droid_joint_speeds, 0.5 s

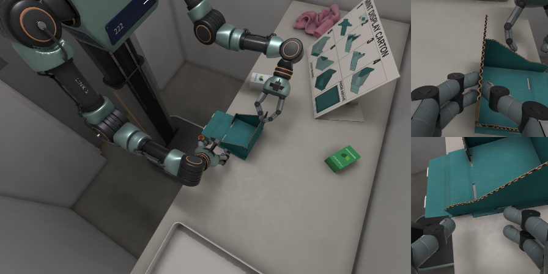R joints 8 9 86 51 -96 14, 451 -138 56, -4 67 -74, 98 -13 -18, 54, tips 0 -36 146, 12 35 146, -12 35 147. L joints 29 -5 67 45 -92 6, 571 13 142, 0 -77 -64, -100 0 0, 0, tips 0 8 144, 12 -6 146, -12 -7 146. Torso joints 851. Base. Camera 633 -402 796, -29 35 -89, 87 48 -10

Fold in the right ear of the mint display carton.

[0.00, -0.01, -0.07, -0.01, 0.04, -0.05, 0.57, 0.000, 0.000, 0.000, 0.000, 0.000, 0.000, 0.000, 0.000, 0.000, 0.00, 0.00, 0.00, 0.00, 0.00, 0.00, 1.00, 0.000, 0.000, 0.000, 0.000, 0.000, 0.000, 0.000, 0.000, 0.000, 0.000, 0.000, 0.000, 0.000]
